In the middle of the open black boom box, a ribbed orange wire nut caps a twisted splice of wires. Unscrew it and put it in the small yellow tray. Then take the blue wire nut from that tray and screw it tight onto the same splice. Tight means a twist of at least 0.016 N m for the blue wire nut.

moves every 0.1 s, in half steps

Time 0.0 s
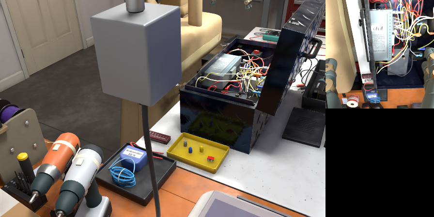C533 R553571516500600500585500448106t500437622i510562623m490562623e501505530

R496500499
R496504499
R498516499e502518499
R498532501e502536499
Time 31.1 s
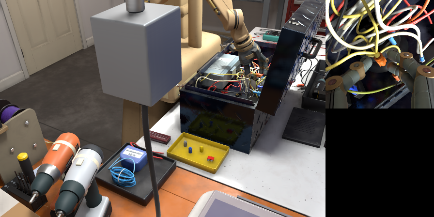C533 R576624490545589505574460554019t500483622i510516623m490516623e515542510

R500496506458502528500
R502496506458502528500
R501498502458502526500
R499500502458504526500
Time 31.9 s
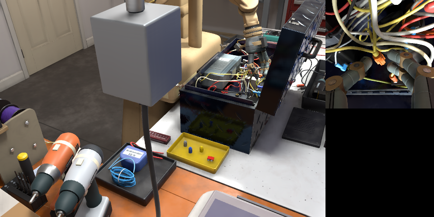C533 R577624490518590460580510560019t500483622i510516623m490516623e523543524

R496500499
Rt500503500i500497500m500497500
Rt500505500i500494500m500495500
Rt500505500
Rt500505500i500494500m500495500
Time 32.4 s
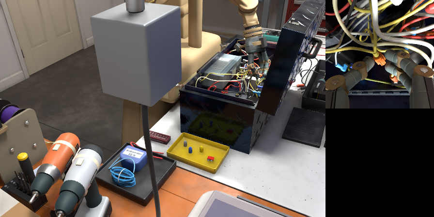C533 R577624491518590460580510560012t500487622i510512624m490512623e523543524

Rt500505500i500494500m500495500
Rt500505500i500494500m500495500
Ri500499500m500495500
Rt500500499i500499499m500494500
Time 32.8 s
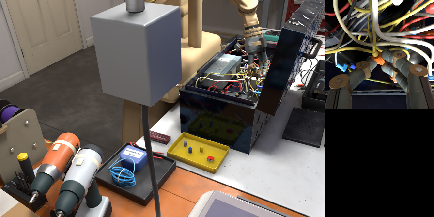C533 R577624491518590460580510560004t500490623i510509624m490508624e523543524

Rt500504498i500495498m500498499
Rt500507497i500492497m500497498
R498500499502500499500t500507498i500494498m500499499
R496500499512498492500t500506498m500499499
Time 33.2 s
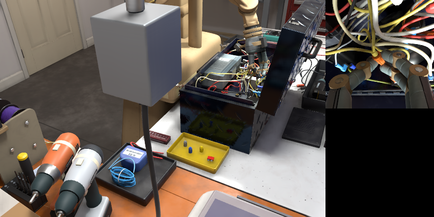C533 R577624490518590461580510560002t500491622i510508624m490506623e523543524

R495500497525496485500i500494498
R495498495528498482500m500498499
R495498495530500481500
R495500497530498481500
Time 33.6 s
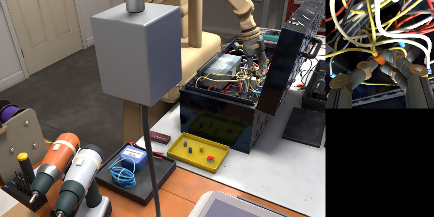C533 R577624490529593480579488561002t500491622i510508624m490507623e519540519

R496500495529498479500
R495500495529498479500i500493497
R495500497530498481500
R497500497530498481500
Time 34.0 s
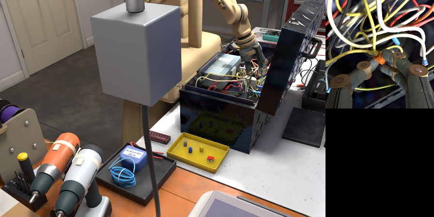C533 R576624490543590501575464556002t500491622i510508624m490506623e516541513

R497502497530498481500
R497502497529498479500
R497502497529498479500
R495500497530498481500
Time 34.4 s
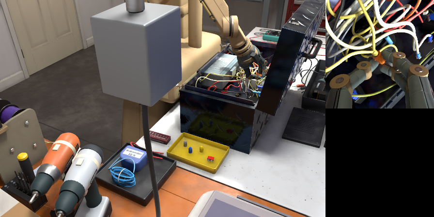C533 R577625489555581521567442546002t500491622i510508624m490506623e514545505

R495500497530498481500
R497502497529500479500
R497504497529500479500
R496504499530498481500
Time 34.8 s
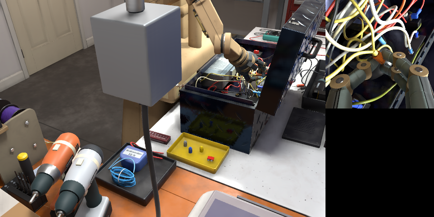C533 R577625489565565539557424531002t500491622i510508624m490506623e513552497

R496502499530498481500
R497502497530498481500
R497502497528498482500
R496502499517500487500
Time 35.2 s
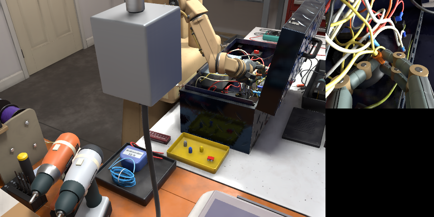C533 R577625489572545552546412513001t500491622i510508624m490506623e512563491

hold
hold
hold
hold
hold
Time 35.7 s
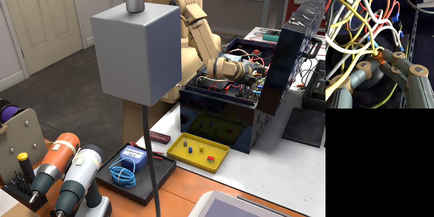C533 R576625489573542553544411511001t500491622i510508624m490506623e512564491

R499500502
hold
hold
hold
Rt500503498i500495498m500500499
